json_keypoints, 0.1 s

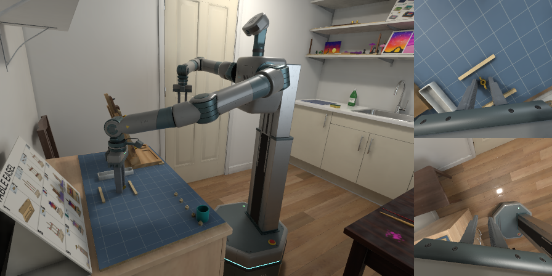R 394 -379 1016, 0 0 -100, -97 26 0, 30. L 786 297 822, 0 0 -100, 20 98 0, 34. Base. Camera 721 1193 1324, -30 -90 -31, -95 30 5
{"right": {"points": [393.9, -378.7, 1135.5, 418.1, -385.5, 1015.5, 369.8, -372.6, 1015.5]}, "left": {"points": [785.8, 297.0, 942.4, 791.5, 323.6, 822.4, 780.7, 271.1, 822.3]}, "base": [0.0, 0.0, 0.000]}

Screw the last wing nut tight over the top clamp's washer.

{"right": {"points": [393.9, -378.4, 1135.7, 417.9, -385.3, 1015.7, 369.6, -372.4, 1015.7]}, "left": {"points": [785.5, 296.3, 942.3, 787.8, 306.5, 822.3, 783.6, 286.9, 822.2]}, "base": [-0.2, 0.0, 0.000]}
